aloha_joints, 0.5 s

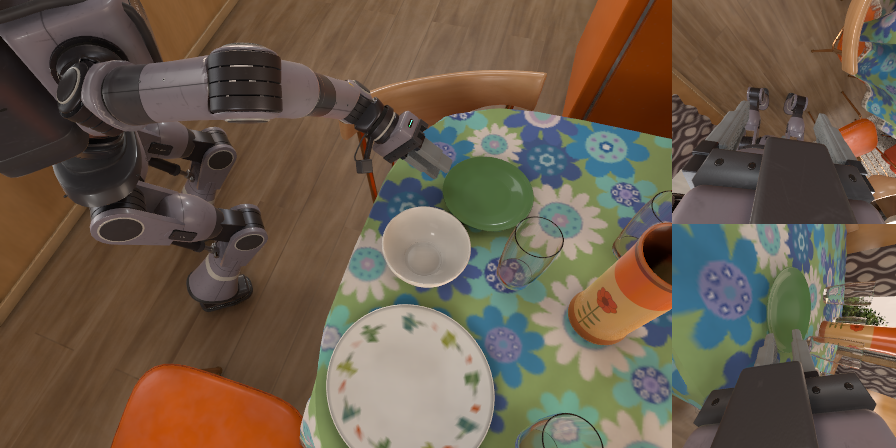R joints -60 139 22 100 41 -60 39, 550 -464 58, 58 -59 -57, 40 -40 82, 24. L joints 109 6 -77 80 107 -107 79, 404 -1 270, 0 0 -100, 0 -100 0, 94. Torso joints 255. Camera 223 -879 775, 12 47 -87, 91 -40 -9
[1.903, 0.104, -1.346, 1.391, 1.864, -1.873, 1.370, 1.00, -1.047, 2.419, 0.378, 1.754, 0.711, -1.043, 0.688, 0.26, 0.255]

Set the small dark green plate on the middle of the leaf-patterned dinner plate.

[1.903, 0.105, -1.346, 1.392, 1.864, -1.873, 1.371, 1.00, -1.112, 2.428, 0.386, 1.708, 0.679, -1.024, 0.720, 0.26, 0.255]
